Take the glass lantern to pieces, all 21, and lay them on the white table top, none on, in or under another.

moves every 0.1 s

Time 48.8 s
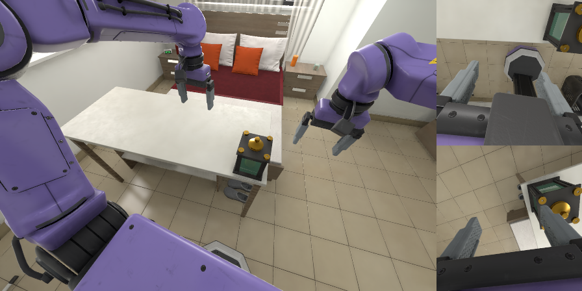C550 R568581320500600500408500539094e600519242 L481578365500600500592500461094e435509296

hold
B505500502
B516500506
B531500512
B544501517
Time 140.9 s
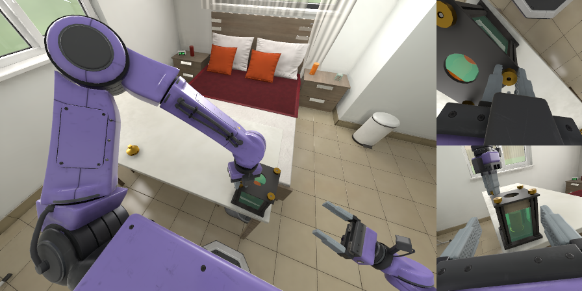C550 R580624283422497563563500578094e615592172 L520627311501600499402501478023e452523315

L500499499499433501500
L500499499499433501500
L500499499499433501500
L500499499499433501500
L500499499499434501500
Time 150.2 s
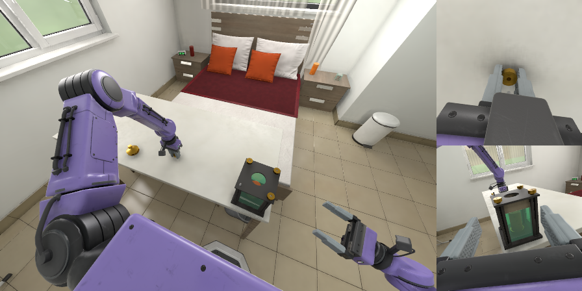C550 R580624283422497563563500578094e615592172 L440670373500600500593500463023e429545328

L499501500
hold
hold
L500500500
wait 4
L500500500
L500501500
hold
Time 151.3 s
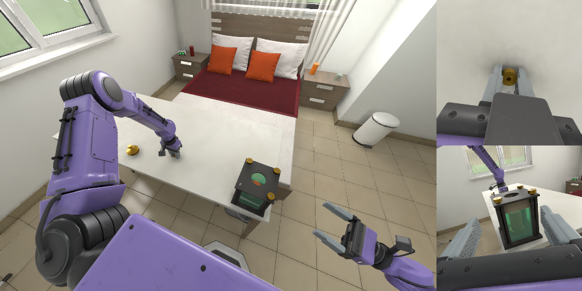C550 R580624283422497563563500578094e615592172 L439671373500600500593500463023e429546328

L501502499
L500500500
hold
L500500500
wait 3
L500500500500500501517
hold
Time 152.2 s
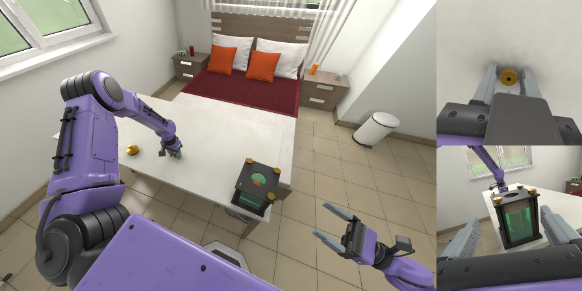C550 R580624283422497563563500578094e615592172 L439671373500600500593500463040e430546328

hold
hold
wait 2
L500493500
L500484500
L502469499500501500500
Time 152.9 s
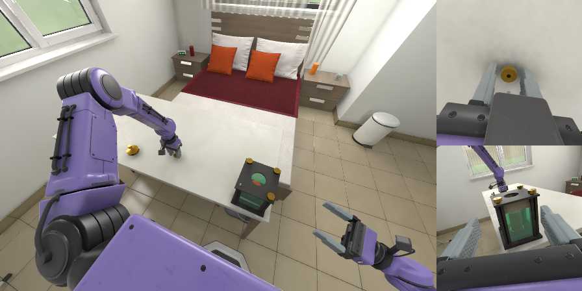C550 R580624283422497563563500578094e615592172 L439668373499600500593501463040e430544327

L505457498500503500500
L512455495500509500500
L518461492500516500500
L523469491499521500500
L524475492499522500500
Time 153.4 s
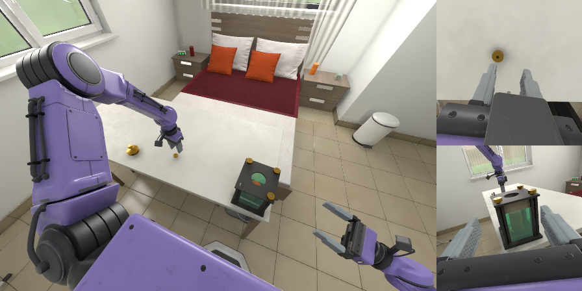C550 R580624283422496563563500578094e615592173 L445651371500600501586501448040e429531320

L524477492499522500500
L523478491500522500500
L523478490500522500500
L524479489500522500500
L524480489499522500500
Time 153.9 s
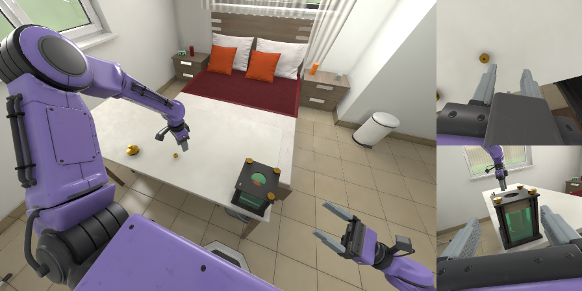C550 R580624283422496563563500578094e615592172 L457640366500600501560501420040e430525315

L524480491499522499500
L523480490499522500500e494494493
L524479490500522500500
L525479489500522500500
L525480490500522499500
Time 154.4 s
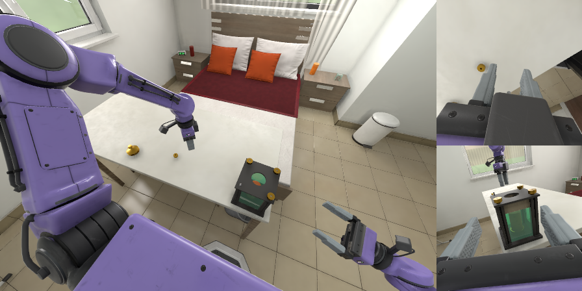C550 R580624283422497563563500578094e615592172 L467632362500600500532500405040e429522312

L525480490500522499500
L525480490500522500500
L525479490500523500500
L525478490499522500500
L526478490499522500500
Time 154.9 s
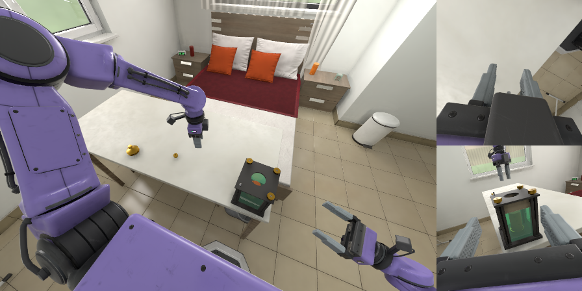C550 R580624283422496563563500578094e615592172 L480622357500600500494500400040e429520309

L526479490500522500500
L529483488500522500500
L532488487500522499500
L537495485500522500500
L541499484500522500500
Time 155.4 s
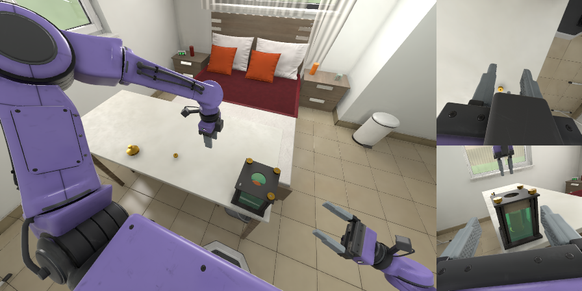C550 R580624283422497563563500578094e615592172 L494616351500600500460500408040e433519310

L544501483500522500500e523506511
L544500483500522499500
L543501484500522499500
L542501484500522499500
L543501483500522499500
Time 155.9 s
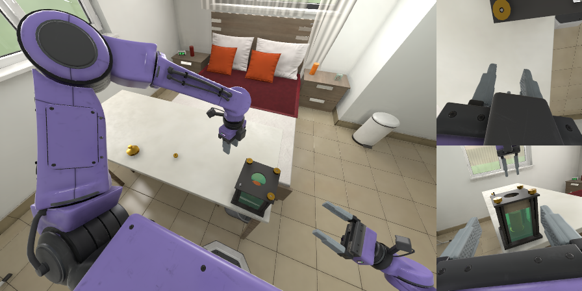C550 R580624283422497563563500578094e615592172 L512616345500600500434500425040e445521314

L544501483500522499500
L543507482500520500500
L539513483500517500500
L529517487500511499500
L517516492
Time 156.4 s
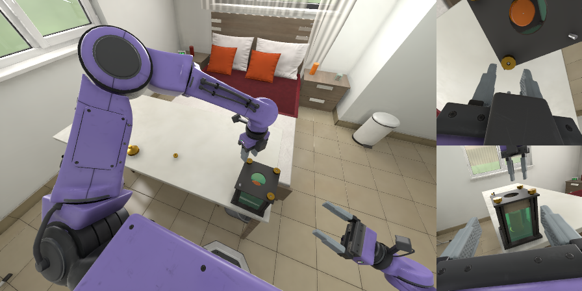C550 R580624283422496563563500578094e615592172 L531621337500600500414500448040e458526316

L507511497
hold
L500501500500500500500
hold
hold
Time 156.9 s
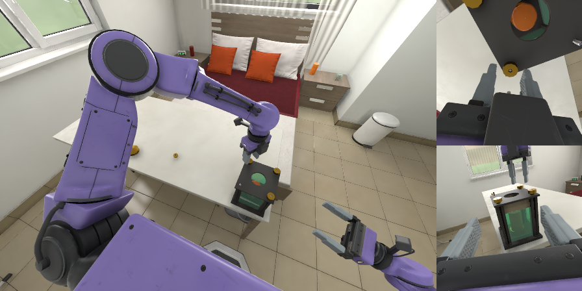C550 R580624283422497563563500578094e615592172 L532623336500600500414500449040e461527317

L499501500
L499503500500500500497
L499507500500500500497
L499510500
L499511499
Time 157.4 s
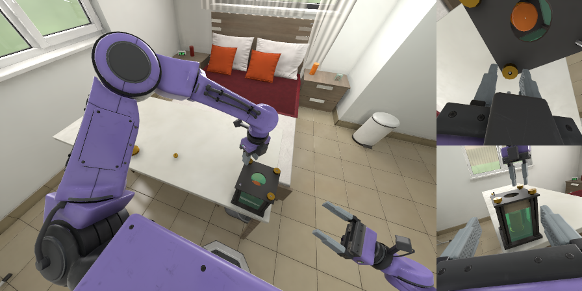C550 R580624283422497563563500578094e615592172 L532625336500600500414500449037e461528317

L499511499
L500508499
L500505499
hold
L500501499
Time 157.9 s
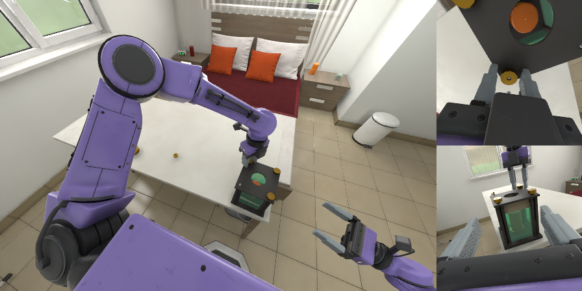C550 R580624283422497563563500578094e615592172 L532628336500600500414500449037e462529318

hold
hold
L500500500500500500497
L500500500500500500497
L500500500500500500497
hold
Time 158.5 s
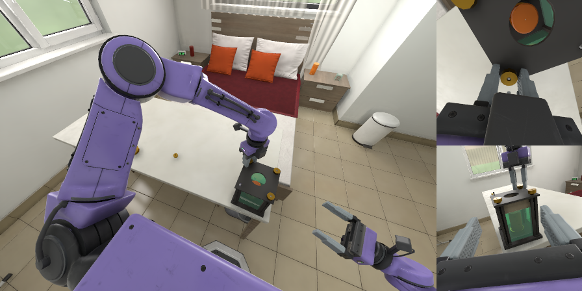C550 R580624283422497563563500578094e615592172 L532628336500600500414500449031e462529318

L500500500500500500497
hold
L500500500500500500497
hold
L500500500500500500497
hold
L500500501500500500497
L500500501500500500497
L500500501500500500497
L500500500500500500497
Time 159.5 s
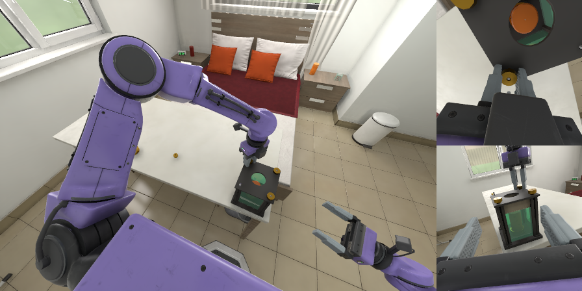C550 R580624283422496563563500578094e615592173 L532628336500600500414500449025e462529318

L500500500500500500497
L500500500500500500497
L500500500500500500497
L500500500500500500497
L500500500500500500497
L500500500500499500497
L500500500500492500497
L500500500500483500500
L500500500500477500500
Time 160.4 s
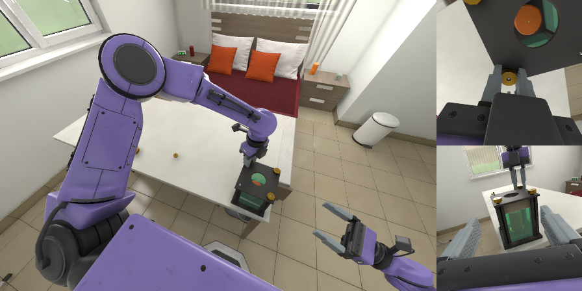C550 R580624283422497563563500578094e615592172 L532628336500600500421500438024e463528317

L500500500500475500497
L500500500500475500497
L500499500500475500497
L499499500500476500497
L499499500500476500497
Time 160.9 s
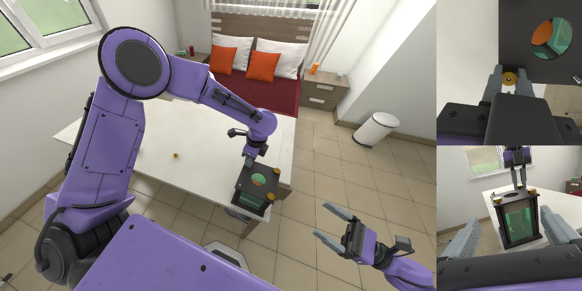C550 R580624283422496563563500578094e615592172 L532628336500600500451500413023e466525313

L499499500500475500497
L500499500500475500497
L500499500500475501497
L500499500500476501497
L500499500500476500500
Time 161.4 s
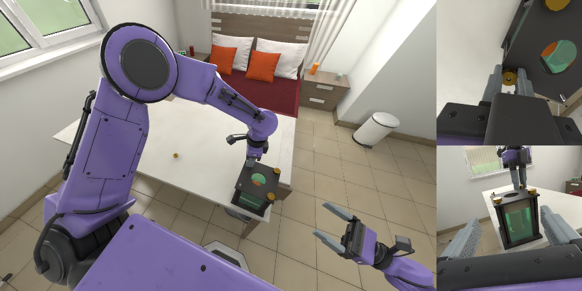C550 R580624283422497563563500578094e615592172 L532628336500600500488500401023e470523309

L500499500500480500500
hold
L500499500500496500497
L500499500500499500497
L500499500500500500497
L500499500500500500497
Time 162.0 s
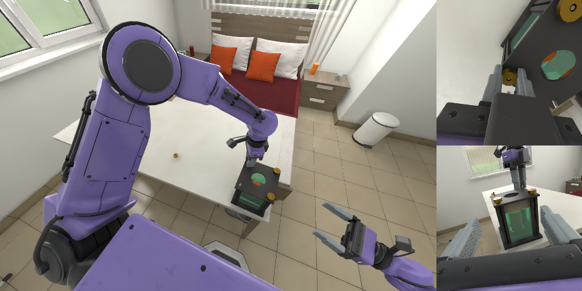C550 R580624283422497563563500578094e615592172 L532628336500600500502500400023e472522307

L500499500500491500497
L500499500500475500497
L500499500500460500500
L500499500500453500500
L500499500500454501500
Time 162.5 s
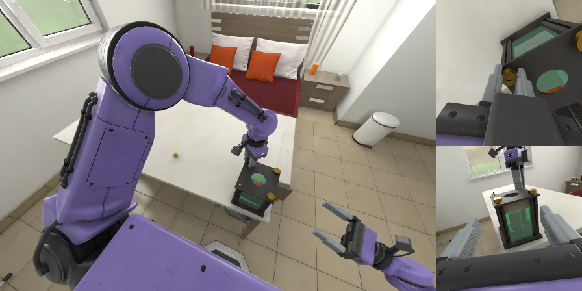C550 R580624283422497563563500578094e615592172 L532628336500600500548499412023e476520302

L500499500500468501500
hold
L500500500501495500500
hold
hold
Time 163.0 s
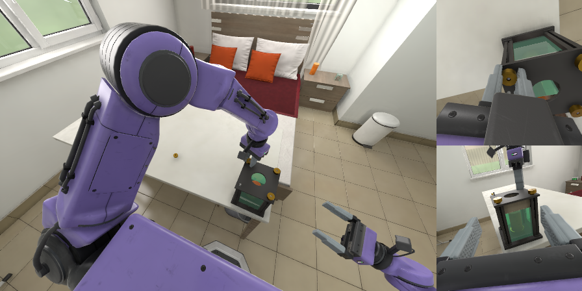C550 R580624283422497563563500578094e615592172 L532628336500600500566500425023e479519299

L500500500500500500515
hold
hold
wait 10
Le494501507
Le483505520
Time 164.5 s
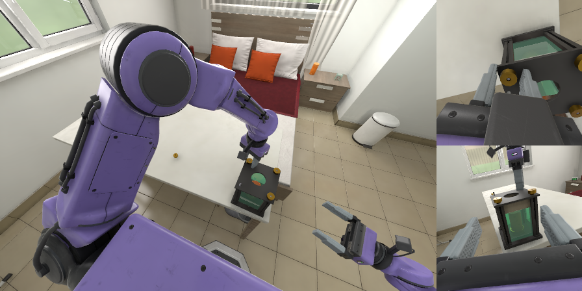C550 R580624283422496563563500578094e615592172 L532628336500600500566500425038e478520300

Le474510531
Le469515536
Le468520537
L500500500e468525537
Le469530536
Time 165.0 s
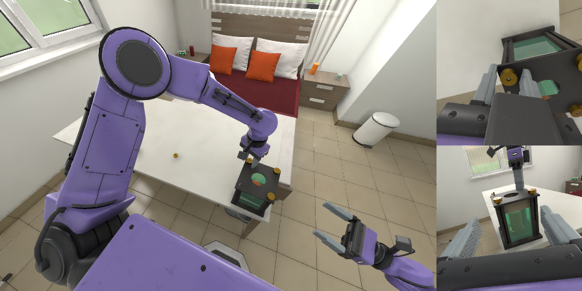C550 R580624283422497563563500578094e615592172 L532628336500600500566500425038e465526315

Le471534534
Le474538531
Le476542528
Le481537521
hold
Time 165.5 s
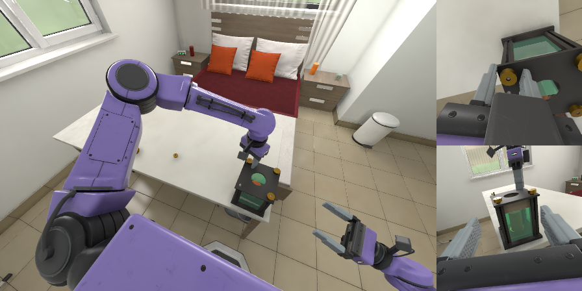C550 R580624283422497563563500578094e615592172 L532628336500600500566500425038e454543328

L500500500
hold
hold
hold
L500500500500506500500
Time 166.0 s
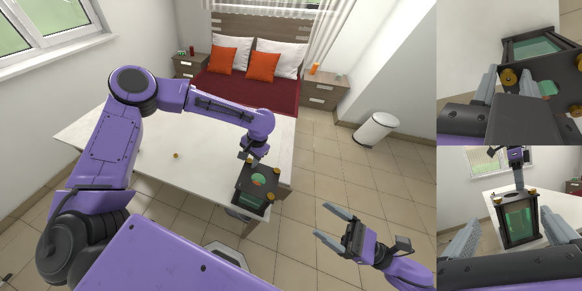C550 R580624283422496563563500578094e615592173 L532628336500600500566500425038e453545329

L499500500500527500500
L499500500500550500500
L499500500500566500500
L500500500500571500500
L500500500500572500500
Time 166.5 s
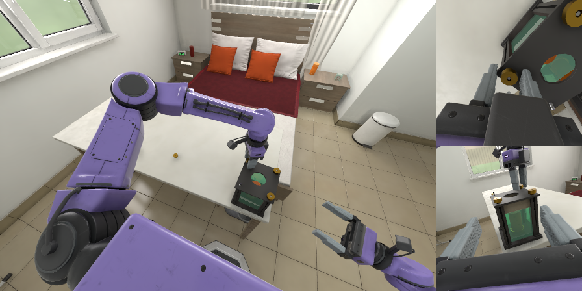C550 R580624283422497563563500578094e615592172 L532628336500600500499500400038e451550331

L499500500500571500500
L499500500500571500500
L500500500500571500500
L500500500500571500500
L500500500500572500500
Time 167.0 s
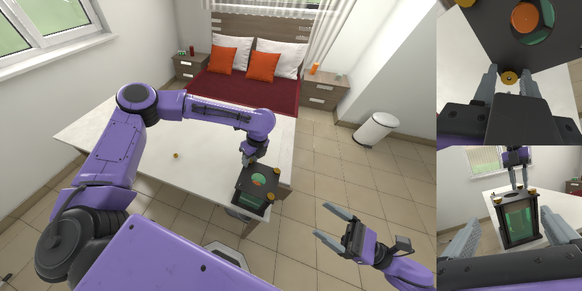C550 R580624283422497563563500578094e615592172 L532628336500600500410500457038e449557333

L500500500500572500500
L500500500500572500500
L499500500500571499500
L499500500500565499500
L500500500500544500500
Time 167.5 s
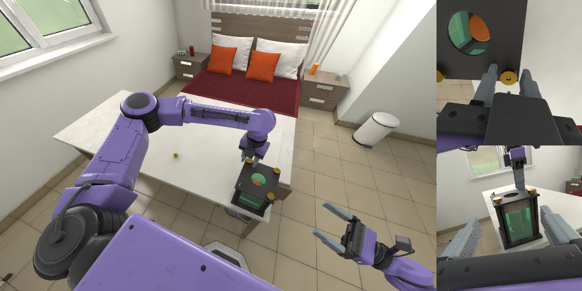C550 R580624283422497563563500578094e615592172 L531628336500600500421500562038e448564334

L500500500
L500500499500506500500
L500500500
L500500500
hold
hold
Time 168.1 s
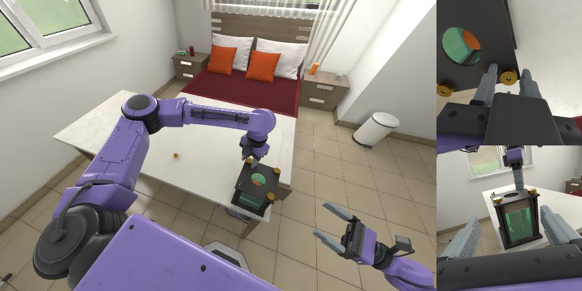C550 R580624283422497563563500578094e615592172 L531628336500600500434500575038e448565334

L500500500500500500497
L500500500500500500497
L500500500500500500497
hold
L500500500500500500497
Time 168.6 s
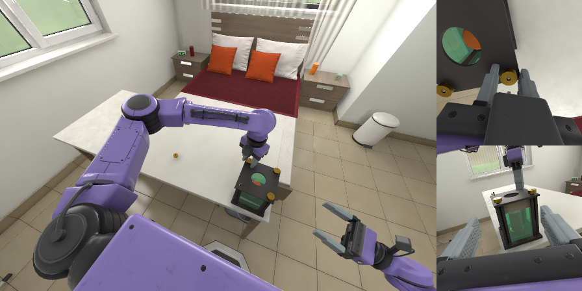C550 R580624283422497563563500578094e615592172 L531628336500600500434500575033e448565334

hold
L500499500500500500497
hold
L500500500500500500497
hold
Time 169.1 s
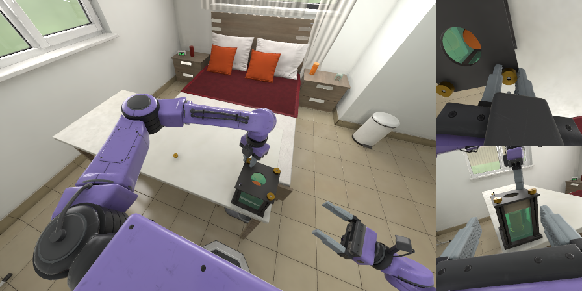C550 R580624283422497563563500578094e615592172 L531628336500600500434500575024e448565334

L500500500500500500497
hold
L499500500500500500497
L499500500500500500497
L499500500500500500497
L500500500500500500497
L500500500500500500497
L500500500500500500497
L500500500500500500497
L499500500500500500497
L499500500500500500497
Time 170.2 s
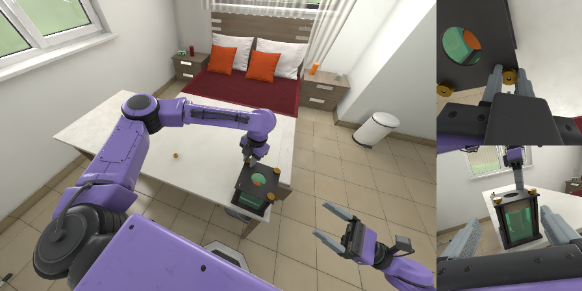C550 R580624283422496563563500578094e615592172 L531628336500600500434500575023e448565334

L499500500500494500497
L500500500500474500497
L500500500500453500500
L500500500500439500500
L500500500500434500500
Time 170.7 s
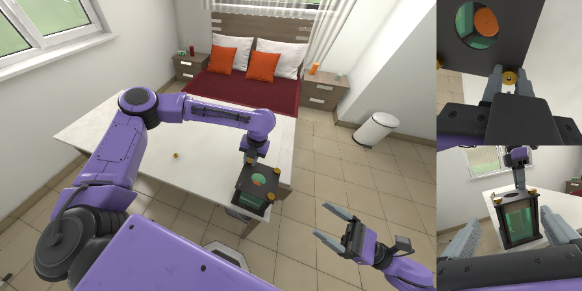C550 R580624283422497563563500578094e615592173 L532628336500600500407500537023e449560334

L500500500500433500500
L500500499500433500500
L500500499500434501500
L500500499500434501500
L500499499500434501500
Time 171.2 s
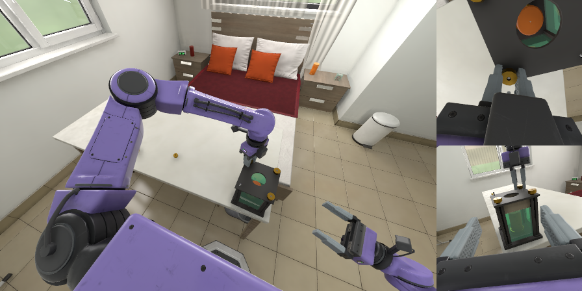C550 R580624283422497563563500578094e615592172 L532628336500600500428500430023e452547330

L500499499500433500500
L501499499500433500500
L501499499500433500500
L501499499500433500500
L501499499500433500500
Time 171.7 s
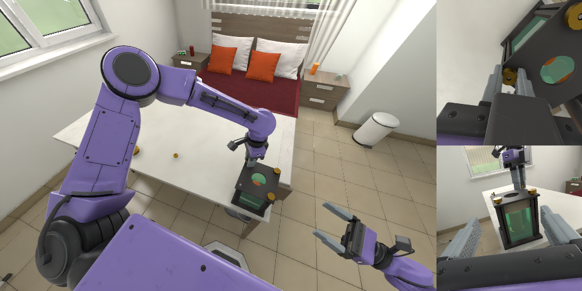C550 R580624283422497563563500578094e615592172 L532628336500600500525500403023e458534323

L501499500500439500500
L501499500500459500500
hold
L501499500500495500500
hold
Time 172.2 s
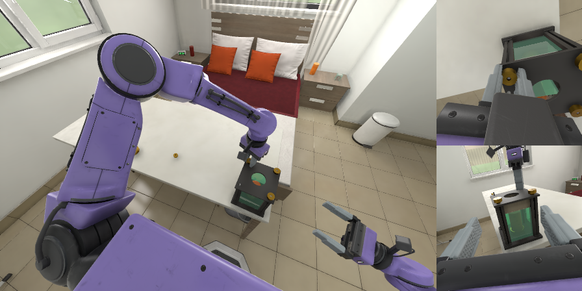C550 R580624283422497563563500578094e615592172 L532628336500600500566500425023e463528317

hold
L501499499500500500500
L501498499
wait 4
L500497499
hold
L500500499500500500500
hold
hold
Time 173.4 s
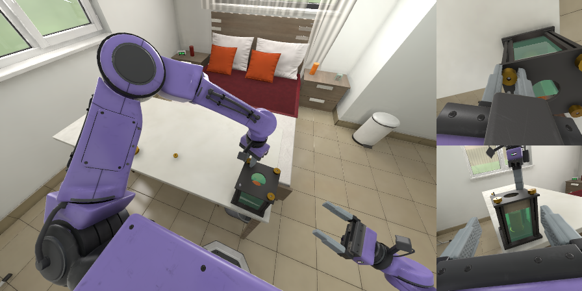C550 R580624283422497563563500578094e615592172 L532628336500600500567500426023e463528317

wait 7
L500500499500501500500
hold
hold
hold
hold
hold
hold
L500500500500500500515
hold
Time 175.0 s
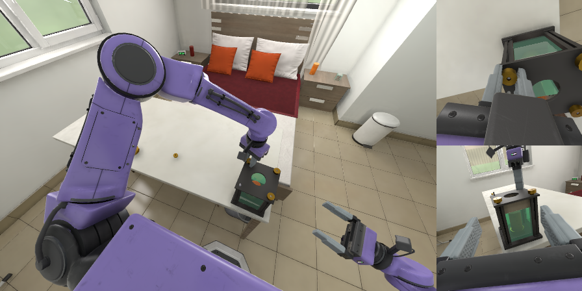C550 R580624283422497563563500578094e615592172 L532628336500600500566500425037e463528317

hold
hold
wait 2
L500500500500509500500
L500499500500532500500
L500499500500554500500
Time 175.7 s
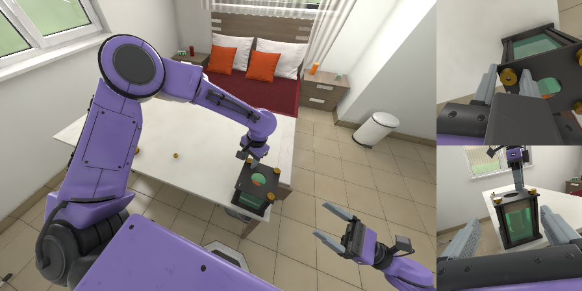C550 R580624283422496563563500578094e615592173 L532628336500600500555500417038e462529318

L499500500500567500500
L499500500500571500500
L500500501500572500500
L500500501500572500500
L500500500500571500500
